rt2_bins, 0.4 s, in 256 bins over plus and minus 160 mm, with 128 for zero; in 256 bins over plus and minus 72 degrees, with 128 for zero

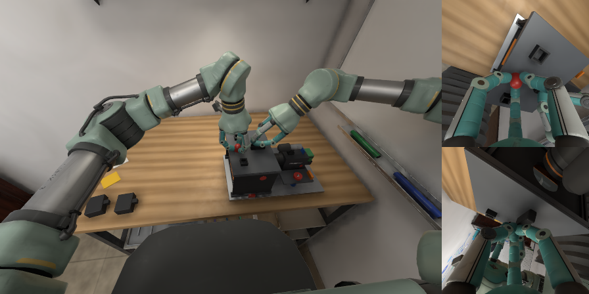R 478 -164 971, 0 64 -77, -100 0 0, 0, tips 0 -4 146, 0 6 144, -8 2 146. L 470 -101 958, 0 -14 -99, 87 -49 6, 17, tips 0 17 146, 13 -8 146, -14 -8 146. Base. Head -6 46. Camera 105 -10 1340, 69 -7 -72, -10 -100 0

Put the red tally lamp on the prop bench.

0 128 128 128 128 128 128 156 128 128 128 128 128 128 128 128 128 128 128 132 128 128 128 252 128 126 127 126 130 126 132 129 125 128 128 128 128 128
